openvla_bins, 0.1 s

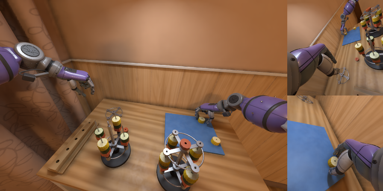R 367 145 654, 0 82 57, -55 -47 69, 50, tips 15 14 124, 23 79 125, 6 79 125, -10 40 66. L -261 -9 490, 10 74 67, -92 32 -22, 10, tips 15 -29 124, 15 -65 125, 7 -43 74, -10 -40 66. Base. Camera 533, 0 -82 -57

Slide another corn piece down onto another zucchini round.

128 128 128 128 128 128 130 128 128 128 128 128 128 128 128 128 128 128 128 128 128 128 128 128 128 26 128 128 128 128 128 128 128 128 128 128 128 128 128 128 128
